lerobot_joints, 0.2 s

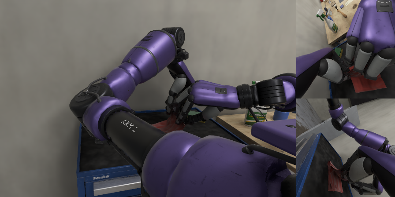R joints 91 23 -86 121 -155 51 -136, 684 173 92, 56 30 -77, 24 84 50, 0, tips 25 66 219, 37 89 220, 7 92 219, -22 88 213, -48 91 191. L joints 88 23 -59 82 82 -100 -24, 798 164 85, -1 35 -93, -19 92 35, 0, tips 25 -67 219, 37 -90 220, 7 -85 218, -22 -88 213, -48 -92 191. Torso joints 390. Camera 12 541 431, 90 -29 -32, -29 -96 5
{"right_j1.pos": 90.7, "right_j2.pos": 22.8, "right_j3.pos": -86.4, "right_j4.pos": 121.3, "right_j5.pos": -155.2, "right_j6.pos": 51.2, "right_j7.pos": -136.0, "right_grip.pos": 0, "right_thumb_x.pos": 24.5, "right_thumb_y.pos": 65.8, "right_thumb_z.pos": 219.0, "right_index_x.pos": 36.7, "right_index_y.pos": 88.7, "right_index_z.pos": 220.0, "right_middle_x.pos": 7.1, "right_middle_y.pos": 91.5, "right_middle_z.pos": 219.3, "right_ring_x.pos": -21.8, "right_ring_y.pos": 88.4, "right_ring_z.pos": 212.8, "right_little_x.pos": -47.9, "right_little_y.pos": 91.3, "right_little_z.pos": 191.3, "left_j1.pos": 87.8, "left_j2.pos": 22.9, "left_j3.pos": -59.3, "left_j4.pos": 82.0, "left_j5.pos": 82.4, "left_j6.pos": -99.9, "left_j7.pos": -24.0, "left_grip.pos": 0, "left_thumb_x.pos": 24.8, "left_thumb_y.pos": -67.5, "left_thumb_z.pos": 219.0, "left_index_x.pos": 36.7, "left_index_y.pos": -89.6, "left_index_z.pos": 220.2, "left_middle_x.pos": 7.2, "left_middle_y.pos": -84.6, "left_middle_z.pos": 217.9, "left_ring_x.pos": -21.9, "left_ring_y.pos": -88.2, "left_ring_z.pos": 213.0, "left_little_x.pos": -47.7, "left_little_y.pos": -91.6, "left_little_z.pos": 191.4, "t1.pos": 390.1}

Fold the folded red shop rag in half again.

{"right_j1.pos": 88.3, "right_j2.pos": 24.8, "right_j3.pos": -86.2, "right_j4.pos": 122.0, "right_j5.pos": -156.8, "right_j6.pos": 49.3, "right_j7.pos": -135.2, "right_grip.pos": 0, "right_thumb_x.pos": 26.8, "right_thumb_y.pos": 74.8, "right_thumb_z.pos": 216.7, "right_index_x.pos": 37.0, "right_index_y.pos": 85.6, "right_index_z.pos": 218.6, "right_middle_x.pos": 7.2, "right_middle_y.pos": 92.2, "right_middle_z.pos": 219.2, "right_ring_x.pos": -21.8, "right_ring_y.pos": 88.9, "right_ring_z.pos": 212.9, "right_little_x.pos": -47.9, "right_little_y.pos": 92.0, "right_little_z.pos": 191.3, "left_j1.pos": 87.5, "left_j2.pos": 21.6, "left_j3.pos": -60.7, "left_j4.pos": 81.6, "left_j5.pos": 80.8, "left_j6.pos": -99.9, "left_j7.pos": -23.5, "left_grip.pos": 0, "left_thumb_x.pos": 27.9, "left_thumb_y.pos": -86.6, "left_thumb_z.pos": 213.1, "left_index_x.pos": 35.6, "left_index_y.pos": -79.7, "left_index_z.pos": 216.7, "left_middle_x.pos": 7.3, "left_middle_y.pos": -83.8, "left_middle_z.pos": 217.4, "left_ring_x.pos": -21.9, "left_ring_y.pos": -88.7, "left_ring_z.pos": 212.9, "left_little_x.pos": -47.7, "left_little_y.pos": -91.6, "left_little_z.pos": 191.4, "t1.pos": 390.1}
